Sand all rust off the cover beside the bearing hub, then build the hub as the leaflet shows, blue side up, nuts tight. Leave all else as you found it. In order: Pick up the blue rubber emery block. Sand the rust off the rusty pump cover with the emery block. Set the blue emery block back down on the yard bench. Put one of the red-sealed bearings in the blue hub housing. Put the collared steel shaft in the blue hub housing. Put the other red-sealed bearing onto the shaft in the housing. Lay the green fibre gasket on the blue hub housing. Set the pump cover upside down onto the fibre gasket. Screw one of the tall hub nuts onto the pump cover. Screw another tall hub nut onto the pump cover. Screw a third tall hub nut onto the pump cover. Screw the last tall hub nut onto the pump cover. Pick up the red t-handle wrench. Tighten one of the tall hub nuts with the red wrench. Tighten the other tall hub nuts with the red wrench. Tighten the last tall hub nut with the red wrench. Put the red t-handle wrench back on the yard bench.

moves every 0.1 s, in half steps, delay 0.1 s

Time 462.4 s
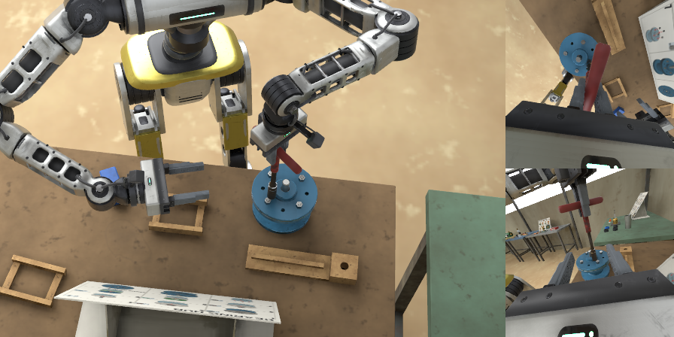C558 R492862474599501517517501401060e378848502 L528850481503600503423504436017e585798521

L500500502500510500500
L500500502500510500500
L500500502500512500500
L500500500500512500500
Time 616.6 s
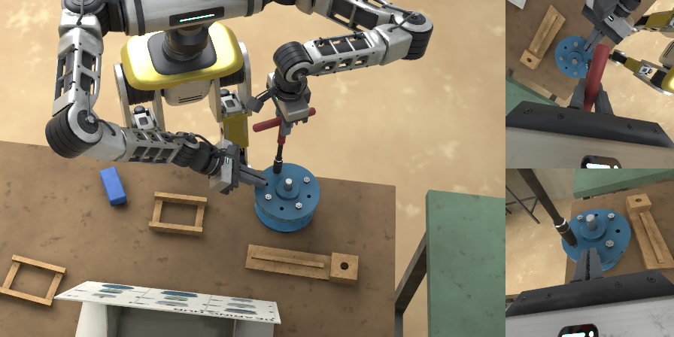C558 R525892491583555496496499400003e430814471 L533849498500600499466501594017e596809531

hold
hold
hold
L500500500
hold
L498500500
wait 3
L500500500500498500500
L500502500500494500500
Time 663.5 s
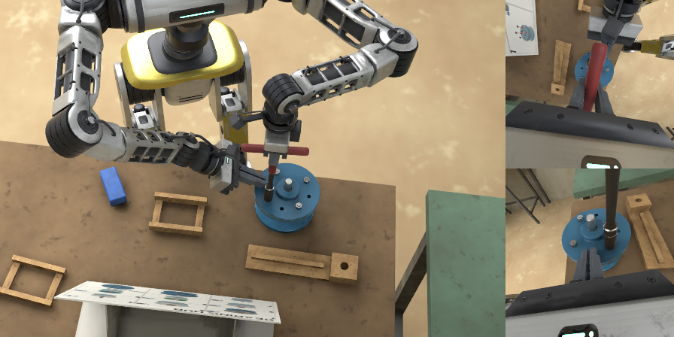C558 R525892491583555497496499400003e430814471 L527852481501600500510500599018e587810520

Le503494503
hold
hold
hold
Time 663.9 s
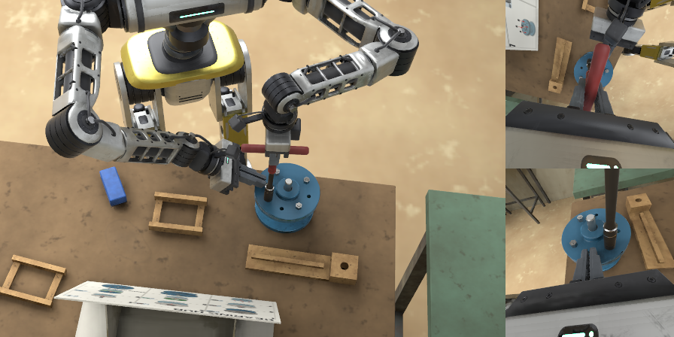C558 R525892491583555497496499400003e430814471 L527852482501600499504501600017e587809521

L500498500
L500494500
L500490500
L500486500
L500486500
L500488500
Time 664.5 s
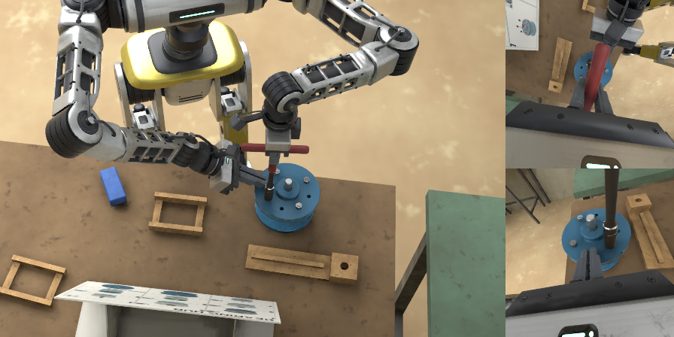C558 R525892491583555497496499400003e430814471 L527850482501600499504501600017e587809520

L500492498
hold
hold
hold
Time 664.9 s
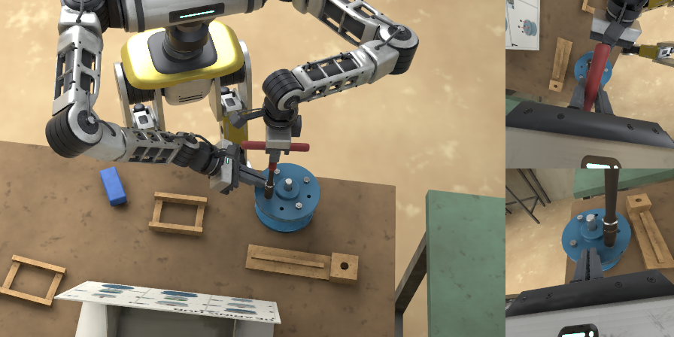C558 R525892491583555497496499400003e430814471 L527849481501600500504500600017e586808520

R494498501
R488484499
R483468494500498500500
R475460492499498494508
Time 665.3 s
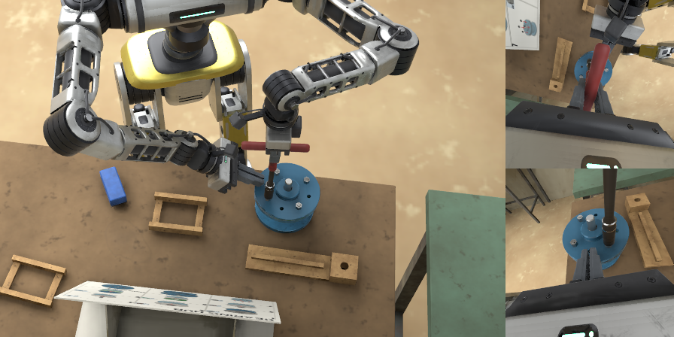C558 R523890491583556497496500400003e429812471 L527849481501600500504500600017e586808520

R465458483498496489500 L500498500
R460458478501494486507
R457460475502492482500
R454464477500492482507
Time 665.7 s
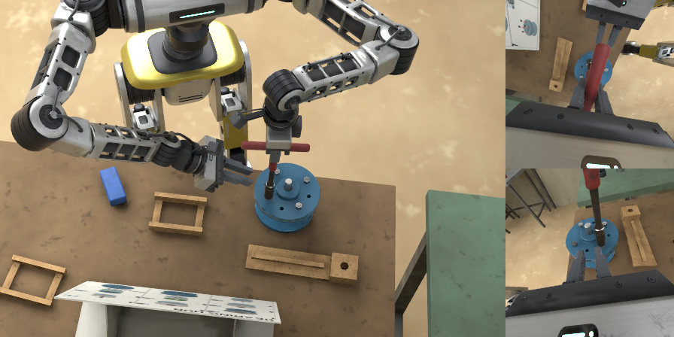C558 R516881488587549500500501400018e414811472 L527849481501600500504500600017e586808520

R451466474500494482500
R453466472500494482507
R455470473501492480500 L494498499500506500500
R461472474501492478507 L488498497500516500500
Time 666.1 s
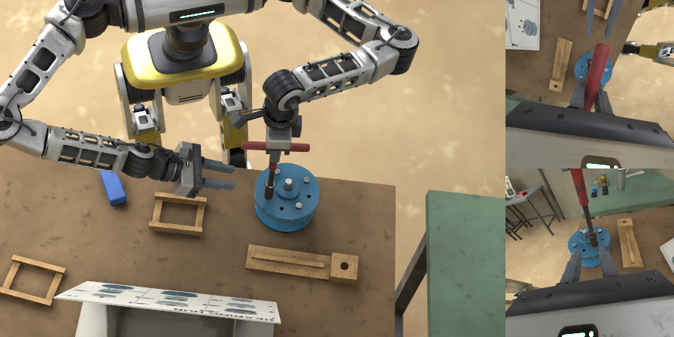C558 R506873482593537505505500400032e390825483 L527849481501600500505500600017e586808520

R464474477502494476500 L483496494500524500500
R472472481502494474507 L479496493500528500500
R474474481502492474500 L477496492500532500500
R474474481504492474507 L479496493500536502500
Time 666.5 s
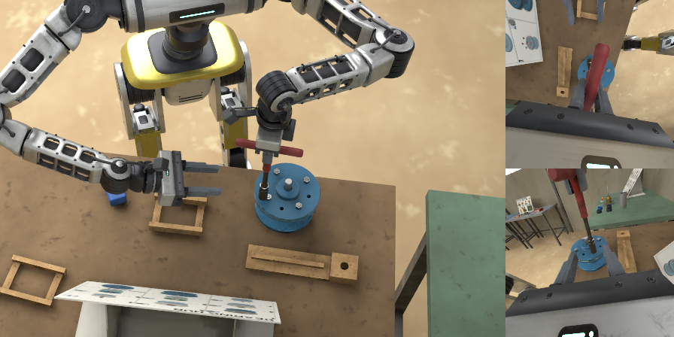C558 R497867477598518511512500401046e379843498 L523848480500600500526500597017e583808517

R477476484504494476500 L479496493500536502500
R482480487503494480507 L475498494500536500500
R488484491502496484500 L473498493500536500500
R489488493501498488500 L473498491500536500500
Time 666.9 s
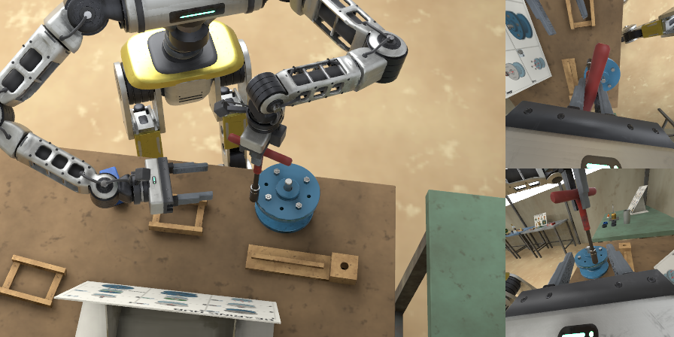C558 R493863474599504516516500401060e379847502 L517848478500600500551500586017e579808514

R495494497 L475498492500536500500
L474498496498536500500e484494490
L476502496498536501500
L473504493500536500500
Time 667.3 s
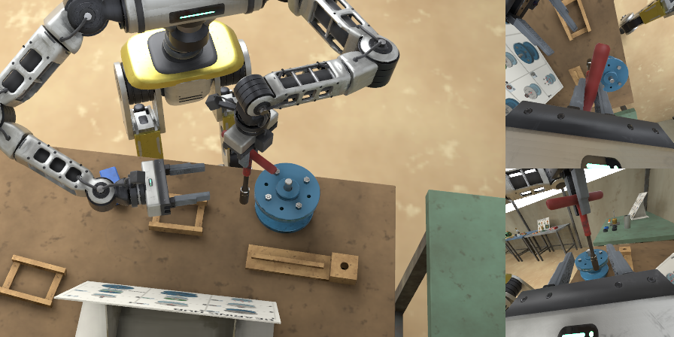C558 R492862474599501516516500401060e379848503 L512848477500600499572501569017e575808511

L472506495500536500500
L474508496500536500500
L475510494500536500500
L475510494500536500500
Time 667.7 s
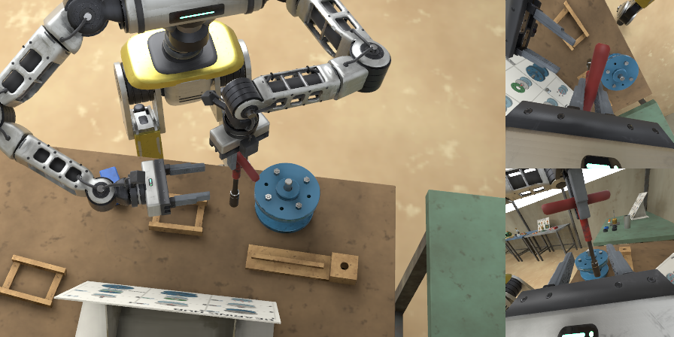C558 R492862474599501516516500401060e379848503 L507849476500600500586501550017e571809509

L472510495500536500500
L473510493500536500500
L469510492500530500500
L466508494500522502500
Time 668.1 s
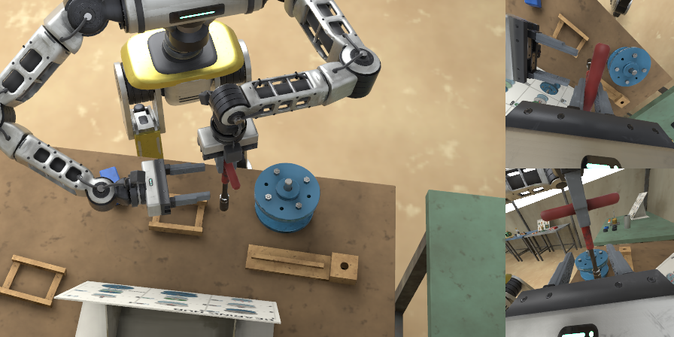C558 R493862474599501516516500401060e379848503 L500852475500600500597500524017e564810506

L465504493500512502500
L462502497498506500500
L467502498e473492491
L478500499
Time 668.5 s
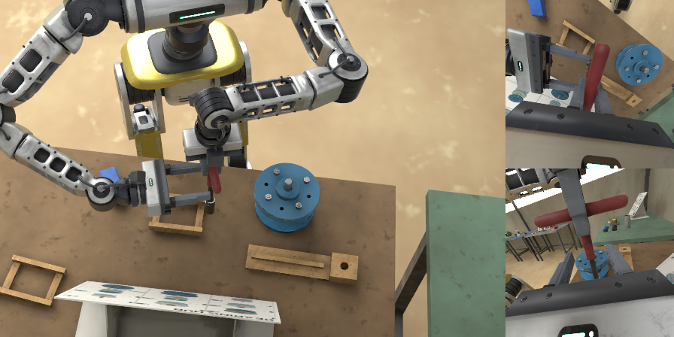C558 R493862474599501516516500401060e379848503 L493853474499600500599501517017e559811504

L490498500
L496498501
hold
hold
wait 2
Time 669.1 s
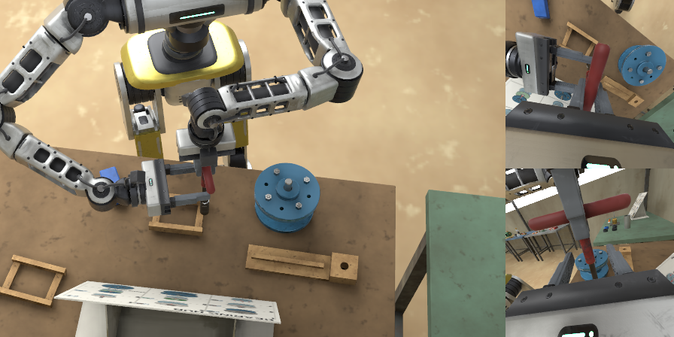C558 R493862474599501516516500401060e379848503 L491853474499600499598501517017e557810503

hold
R500500502500500500485
R499500504500500500472
hold
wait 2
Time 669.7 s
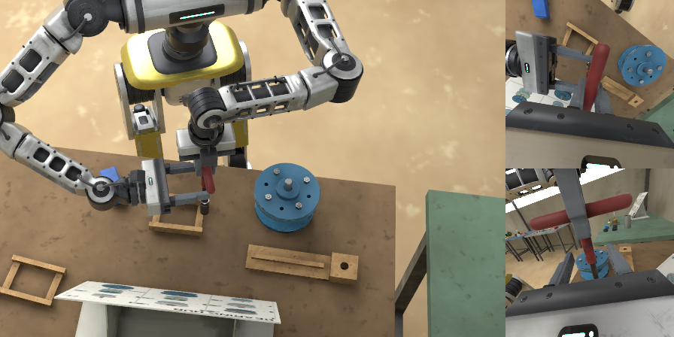C558 R492862474599501516516500401034e379848503 L491853474499600499598501518017e557810503

hold
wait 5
R500500500500500500468
hold
hold
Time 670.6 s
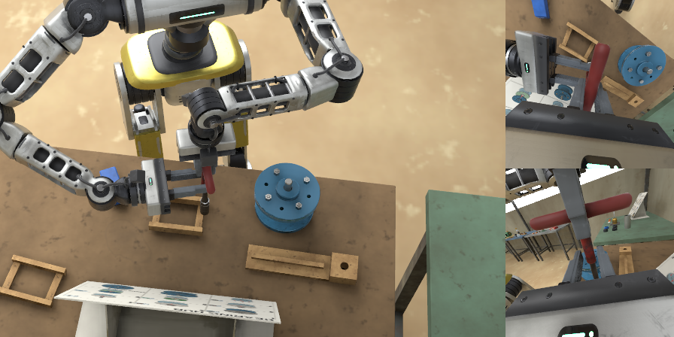C558 R492862474599501516516500401017e379848503 L491853474499600499598501518017e557810503

hold
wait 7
L500500498500500500540
L500500498500500500540
L500500500502500500522
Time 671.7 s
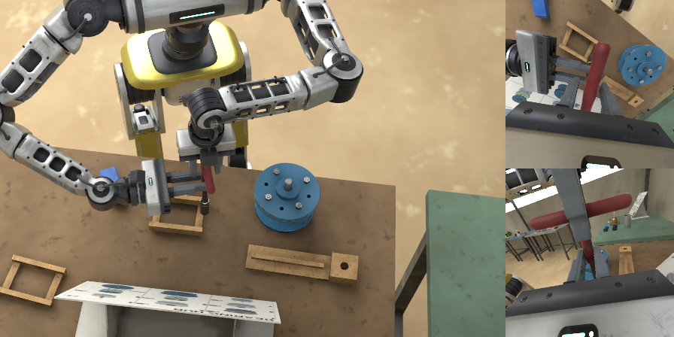C558 R492863474599501516516500401017e379848503 L491853474499600499598501518053e557810503

hold
L500500500500500500500
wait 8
L500498502
hold
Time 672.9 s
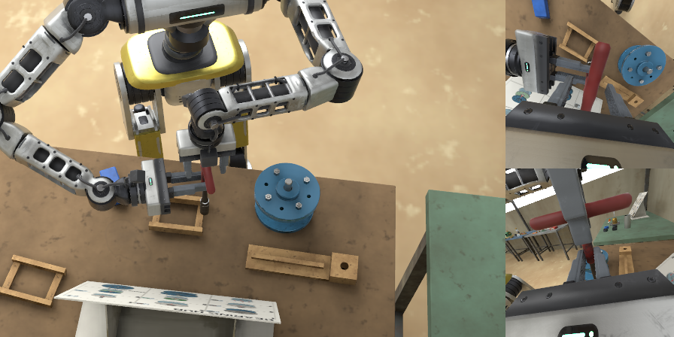C558 R492863474599501516516500401017e379848503 L491853473499600500598501518060e557810503

hold
hold
L500486500
L498468500
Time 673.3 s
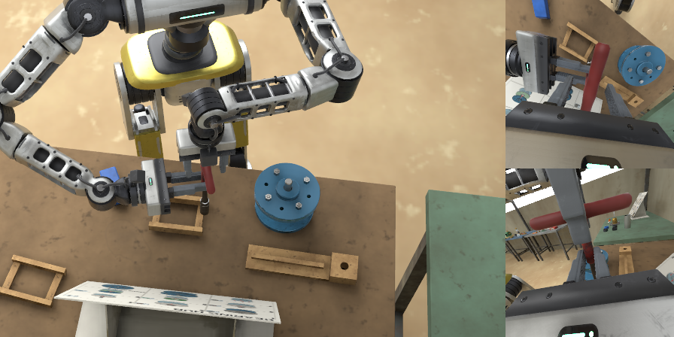C558 R492863474599501516516500401017e379848503 L491853474499600500598501518060e557810503

R500498500 L498452501
L501444502500500500508e497458503
L508440502500502500500e504446507
L517444504500504500508e513442514
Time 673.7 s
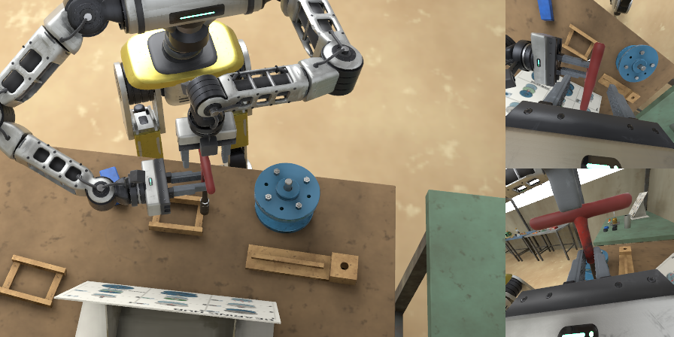C558 R492862474599501516516500401017e379848503 L492841474499600500599501517068e556801504

L534458512500506500500
L551474521500508500509e548482522
L562484525500510500500e561478529
L568490527500510500508e563478536
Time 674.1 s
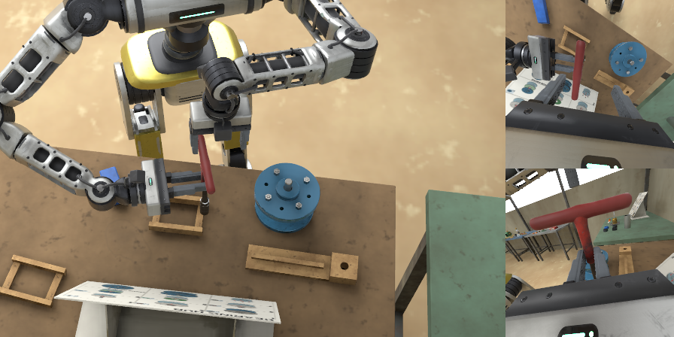C558 R492863474599501516516500401017e379848503 L500834477499600499599501512085e562796507

L568494527500510500500
L568494525502512499508
L560492523502510499500
L551492519500508500509
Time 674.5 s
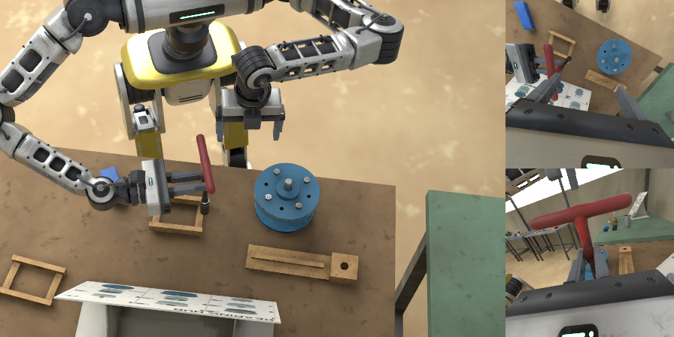C558 R492862474599501516516500401017e379848503 L514833482499600500600501504101e575794515

L537494515500506500500e531492526
L526496511500504500500
L513496505
hold
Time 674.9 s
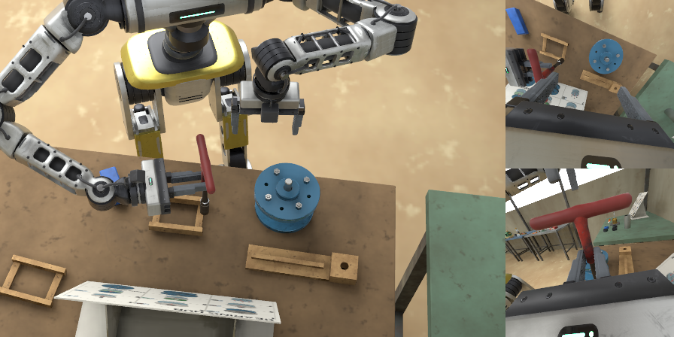C558 R492862474599501516516500401017e379848503 L521831485499600499600501500110e583794520

L500500500
hold
R500498500500498500500
R492500498499496506500
R481500495495492511500
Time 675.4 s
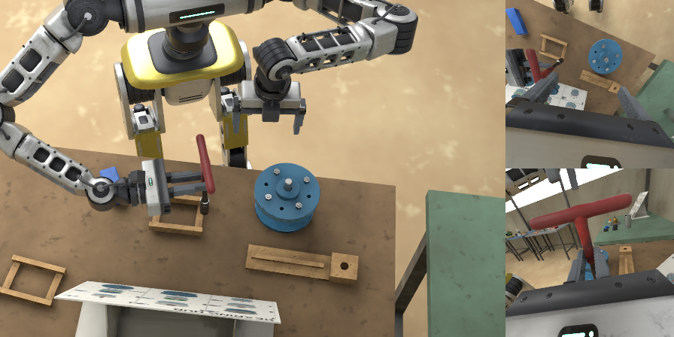C558 R492863474599502517517500401017e379848503 L522831485499600499600501500110e583794520

R466500494494488517500
R459502492493484521500
R455502489492482525500
R453502489489482526500
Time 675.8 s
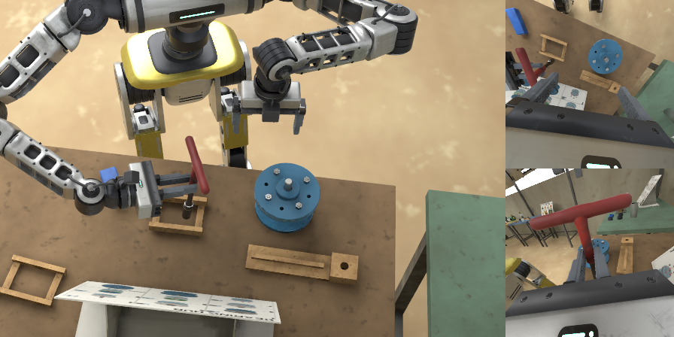C558 R485863472595516526527498404017e376841501 L522831485499600499600501500110e583794520

R451502488489482528500
R451502488491480529500
R451500490491480527500
R449498492489480526500
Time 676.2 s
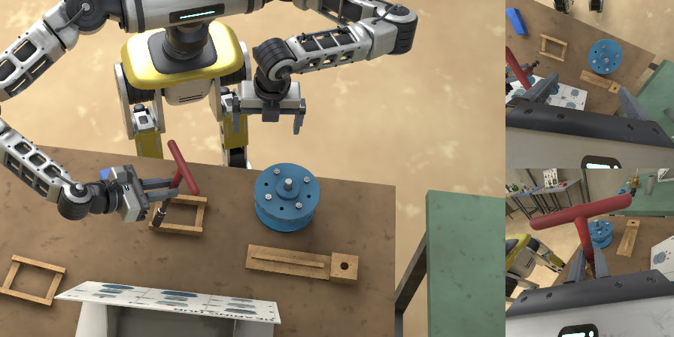C558 R473863470583540538542499409017e375832497 L522831485499600499600501500110e583794520

R446498493488480526500
R446500493486480523500
R447504497483478520500
R445504499481478520500
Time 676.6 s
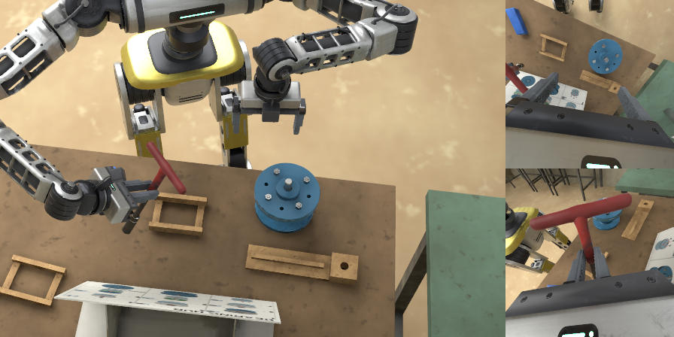C558 R462864468568558544556498417017e375827496 L522831485499600499600501500110e583794520

R444504501481478520500
R444504501483478519500
R444504501483478519500
R445504499481478520500
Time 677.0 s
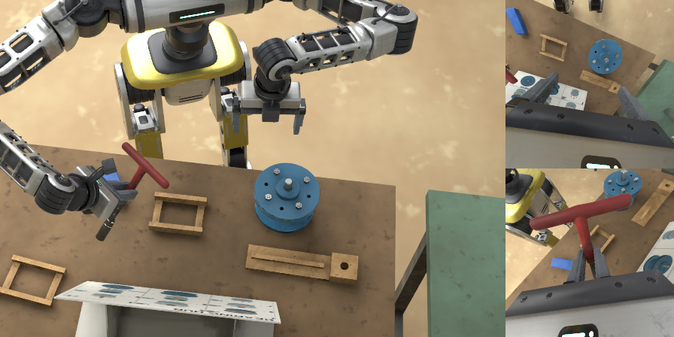C558 R450865468551573545569496428017e373824497 L522831485499600499600501500110e583794520

R445504499481476520500
R445502499481476518500
R445502497481478518500
R447502497481478518500
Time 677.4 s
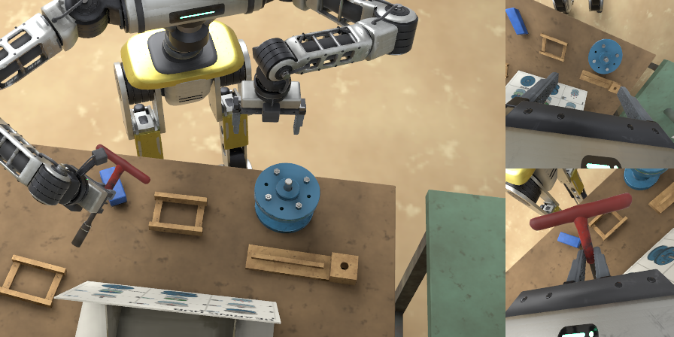C558 R438866468533586540581497441017e371821499 L522831485499600499600501500110e583794520

R449504500482476514500
R451506500483474510500
R452508503484472508500
R452510505483470504500
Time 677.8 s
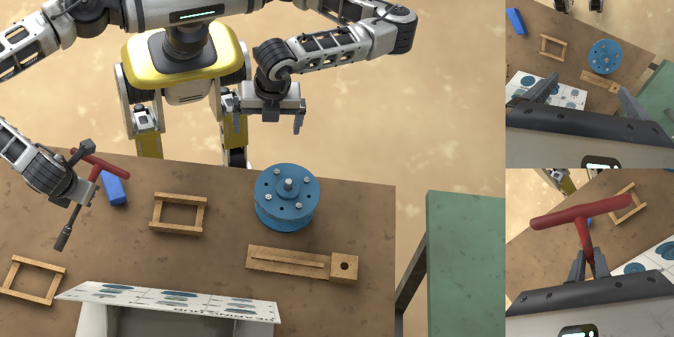C558 R428867468519592534589498455017e369820501 L522831485499600499600501500110e583794520

R453510507483470502500
R453510507485470503500
R455510506485468503500
R455508506485468501500
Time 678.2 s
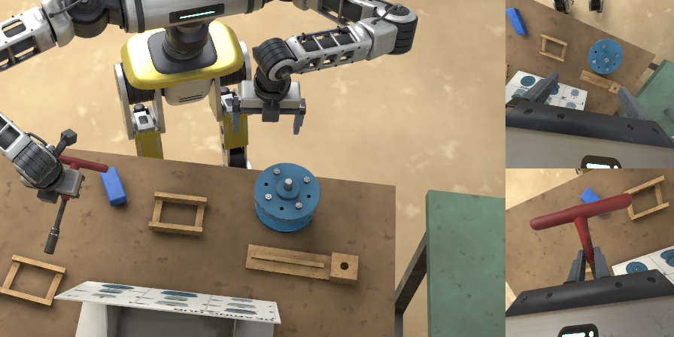C558 R417870469509597524598496481017e364817509 L522831485499600499600501500110e583794520

R453508507485470501500
R453508507485470503500
R455508508485470503500
R455508506483468502500
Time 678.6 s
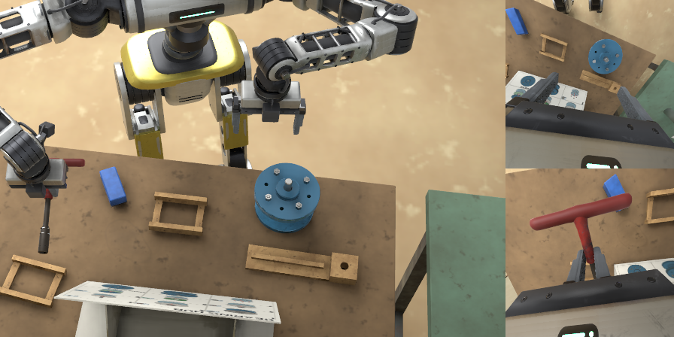C558 R407872471503599515600496504017e359814518 L522831485499600499600501500110e583794520

R455508506484468500500
R453508507485470501500
R454510511487470501500
R455510516489468502500
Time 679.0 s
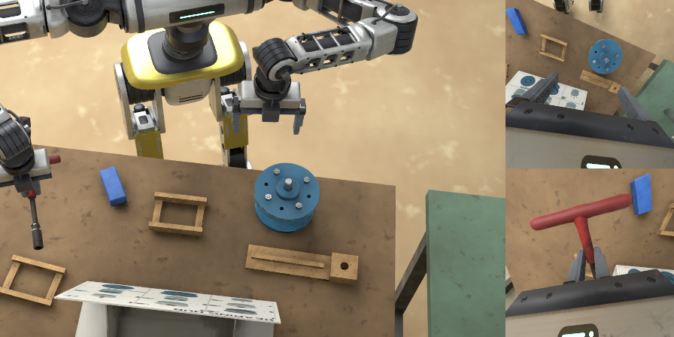C558 R397874473501600504596498528017e356809529 L522831485499600499600501500110e583794520

R454514522494466501500
R453516526496466501500
R452520529498466500500e496484550
R451522533500466500500 Le500494502
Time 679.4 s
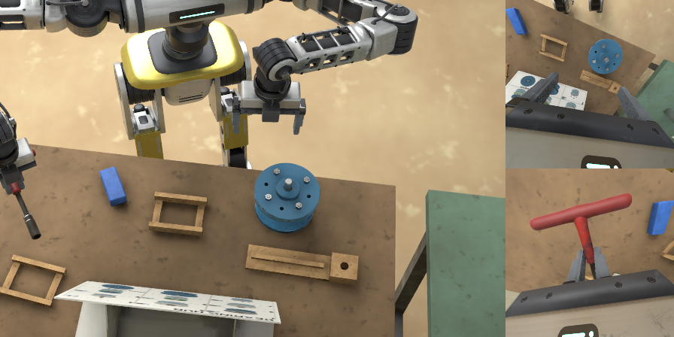C558 R387878478500600500586500551017e355805540 L522831485499600499600501500110e583794520

R453522534500466500500
R453522534500464500500
R453522532500464500500
R453520532502466500500
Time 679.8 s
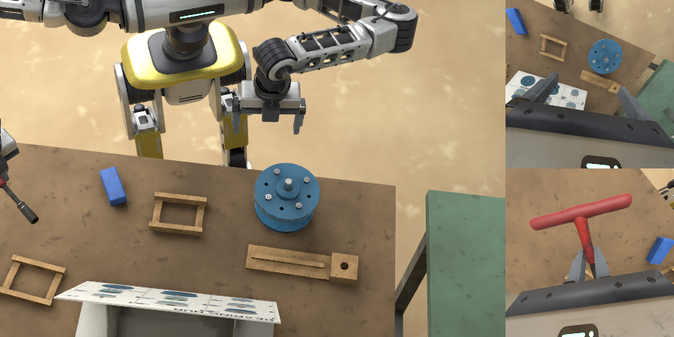C558 R378882484501600500572500569017e355801546 L522831485499600499600501500110e583793521

R455520534502466500500e503492532
R455524532500466500500
R460532527500470502500
R467542525500476502500
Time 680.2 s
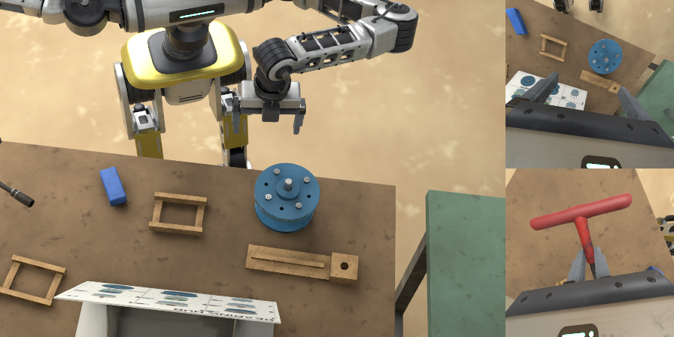C558 R368889492500600500550500586017e356799553 L522831485499600499600501500110e583793521

R477554517500482500500
R487564509500488500500
R495566503
R498560500
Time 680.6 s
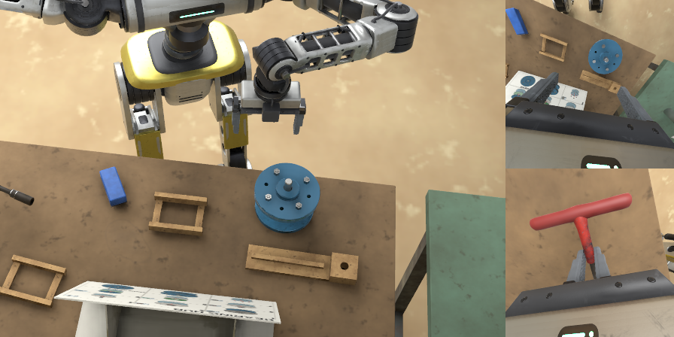C558 R364902494500600500542500591017e355801548 L522831485499600499600501500110e583793521

R500548500
R501534502
R502516500
hold
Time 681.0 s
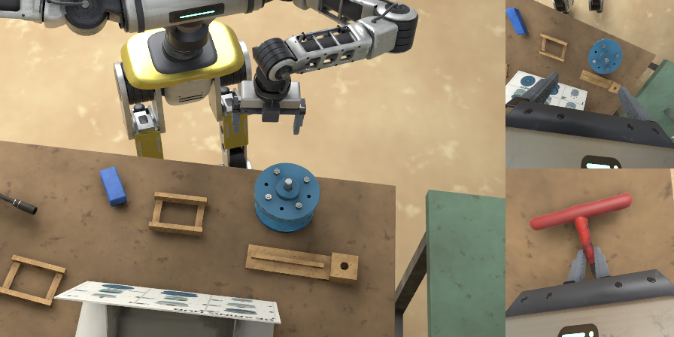C558 R364910494500600500542500591017e355803544 L522831485499600499600501500110e583793521

hold
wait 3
R498500500
R498502500
R500504500e500508502
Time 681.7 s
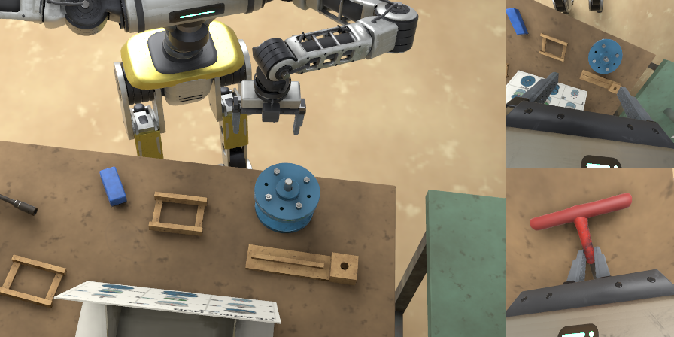C558 R364910494500600500542500591017e355803543 L522831485499600499600501500110e583793521

R500504500
R498506501
R498506501
R500506500
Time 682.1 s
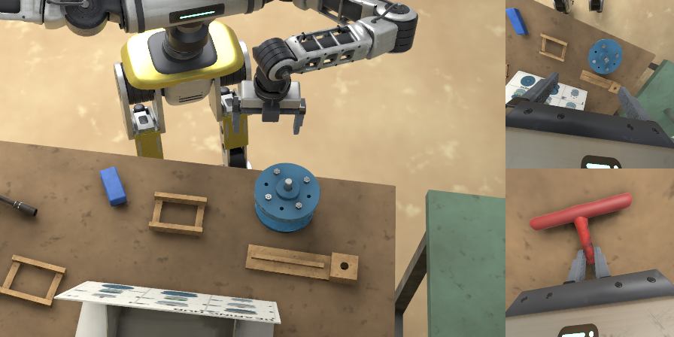C558 R364912494500600500542500591017e355804543 L522831485499600499600501500110e583793521

R500506500
R500506500
R500506500
R500498500
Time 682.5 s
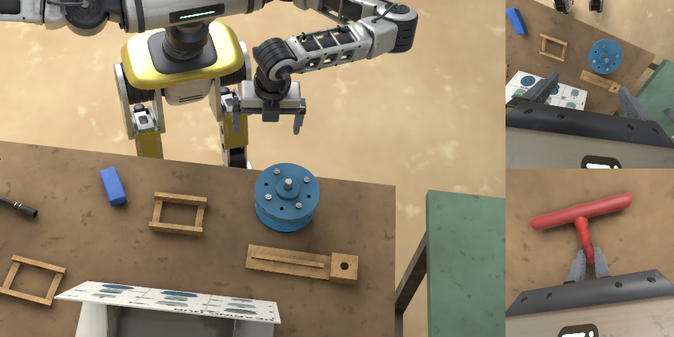C558 R364913494500600500542500591017e354805542 L522831485499600499600501500110e583793521

R500498500
hold
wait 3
R500498500500500500533
R500500500
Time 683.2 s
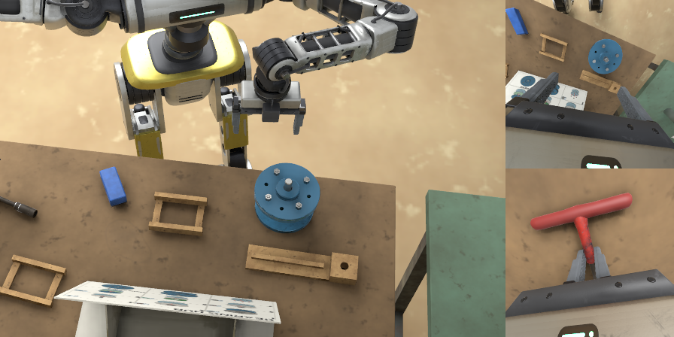C558 R364913494500600500542500591017e355805542 L522831485499600499600501500110e583793521

hold
hold
hold
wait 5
R500484500
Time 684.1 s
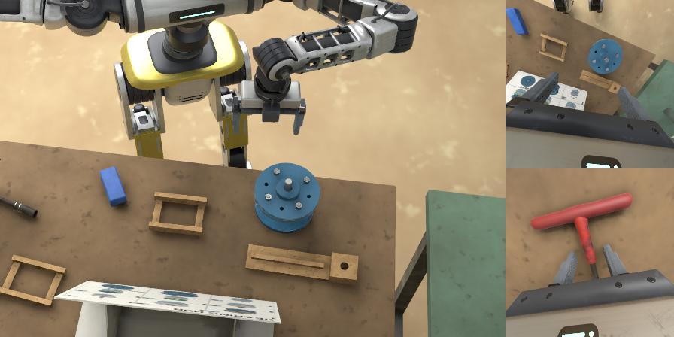C558 R364913494500600500542500591050e355805542 L522831485499600499600501500110e583793521

R500468500500500500512
R500454500
R500444502500500500516
R500436502
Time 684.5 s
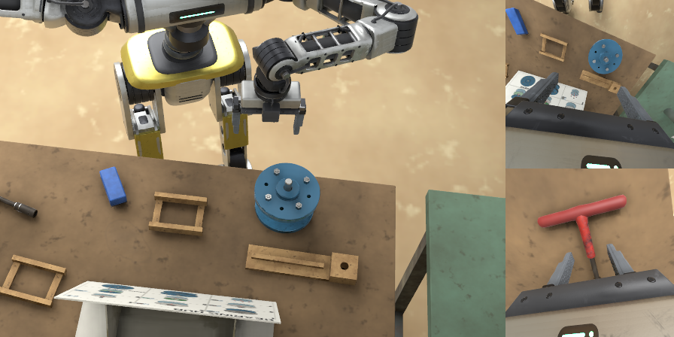C558 R364907494500600500542500591062e355803546 L522831485499600499600501500110e583793521

R500432502500500500512
R500430500e507486539
R500430498500500500512
R502436500
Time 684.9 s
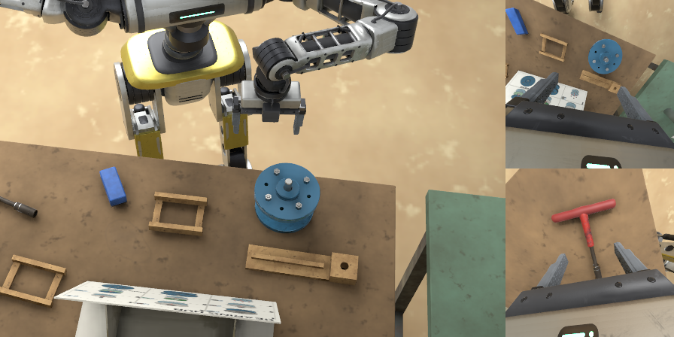C558 R364893494500600500542500591087e356798554 L522831485499600499600501500110e583793521

R500446502502500500512
R500460500
R500472500
R498486500
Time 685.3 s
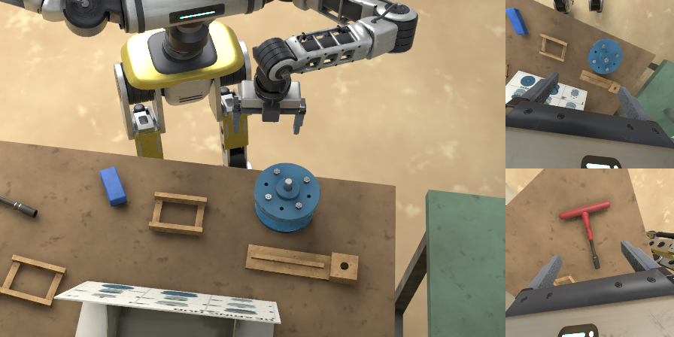C558 R364880494500600500542500591110e358795560 L522831485499600499600501500110e583793521

hold
hold
hold
hold
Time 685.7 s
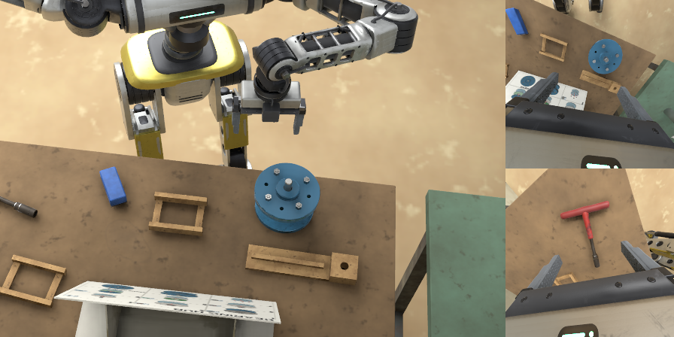C558 R364879494500600500542500591110e358795560 L522831485499600499600501500110e583793521

hold
hold
hold
hold
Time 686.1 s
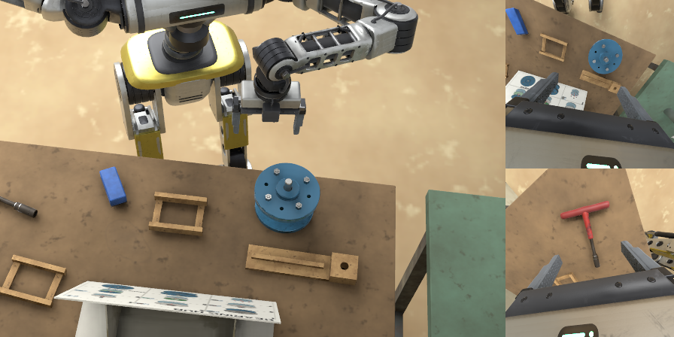C558 R364879494500600500542500591110e358795560 L522831485499600499600501500110e583793521

hold
hold
hold
hold
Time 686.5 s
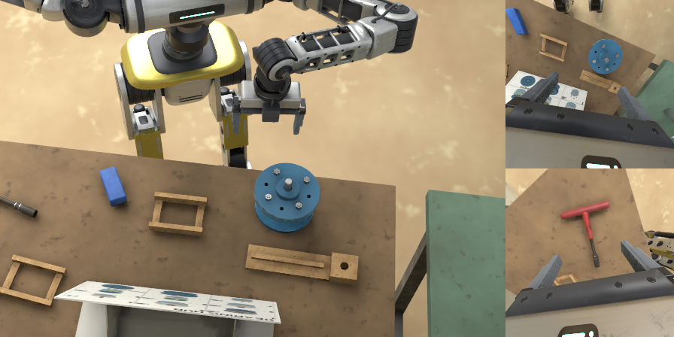C558 R364879494500600500542500591110e358795560 L522831485499600499600501500110e583793521

done
